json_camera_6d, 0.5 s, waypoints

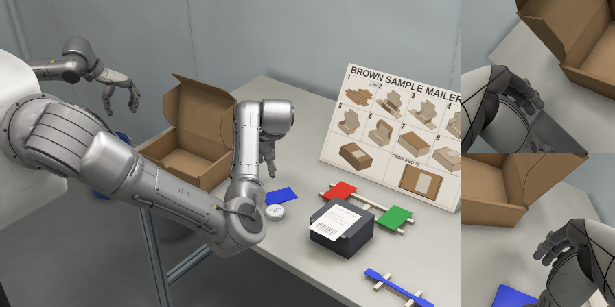R 99 32 1601, 12 85 51, -19 -49 85, 65, tips 12 10 134, 25 91 136, 7 92 135, -12 92 131. L -339 -136 1826, 0 84 54, -90 24 -37, 54, tips 13 -16 134, 25 -86 135, 6 -86 135, -11 -86 131. Base. Camera 1846, -8 -82 -57
{"right": {"position": [0.099, 0.032, 1.601], "rotation": [-0.975, 0.195, -0.104, -0.188, -0.488, 0.853], "gripper": 0.065, "thumb": [0.012, 0.010, 0.134], "index": [0.025, 0.091, 0.136], "middle": [0.007, 0.092, 0.135], "ring": [-0.012, 0.092, 0.131]}, "left": {"position": [-0.339, -0.136, 1.826], "rotation": [0.443, 0.481, -0.757, -0.897, 0.236, -0.375], "gripper": 0.054, "thumb": [0.013, -0.016, 0.134], "index": [0.025, -0.086, 0.135], "middle": [0.006, -0.086, 0.135], "ring": [-0.011, -0.086, 0.131]}, "base": [0.000, 0.000, 0.000]}

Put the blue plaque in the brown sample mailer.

{"right": {"position": [0.130, 0.053, 1.598], "rotation": [-0.945, 0.238, -0.224, -0.318, -0.517, 0.795], "gripper": 0.065, "thumb": [0.012, 0.010, 0.134], "index": [0.025, 0.091, 0.136], "middle": [0.007, 0.091, 0.135], "ring": [-0.012, 0.093, 0.131]}, "left": {"position": [-0.339, -0.136, 1.826], "rotation": [0.443, 0.481, -0.757, -0.897, 0.236, -0.375], "gripper": 0.054, "thumb": [0.013, -0.016, 0.134], "index": [0.025, -0.086, 0.135], "middle": [0.006, -0.086, 0.135], "ring": [-0.011, -0.086, 0.131]}, "base": [0.000, 0.000, 0.000]}
